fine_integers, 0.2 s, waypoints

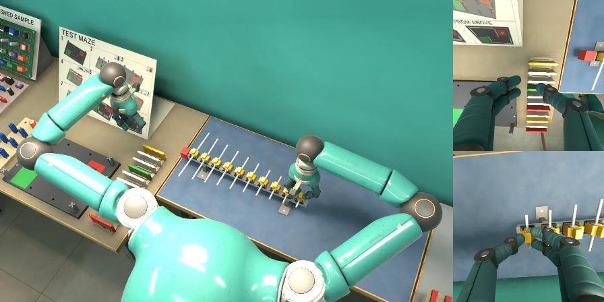R 405 -115 101, 0 1 -100, 4 100 1, 8, tips 0 -14 145, 12 11 146, -12 11 146. L 368 457 168, 0 0 -100, -3 -100 0, 24, tips 0 21 146, 12 -20 147, -12 -20 147. Base. Camera -244 -263 1262, 49 30 -82, 45 -89 -5
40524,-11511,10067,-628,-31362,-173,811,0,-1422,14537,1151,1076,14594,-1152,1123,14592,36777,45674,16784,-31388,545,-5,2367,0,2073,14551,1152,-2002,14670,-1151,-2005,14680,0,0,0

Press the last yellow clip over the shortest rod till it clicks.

40524,-11511,13067,-617,-31367,-181,1373,0,-1764,14546,1151,1573,14593,-1151,1629,14595,36725,45615,16674,-31397,526,33,2361,0,2132,14541,1152,-1947,14658,-1151,-2014,14675,35,68,-4
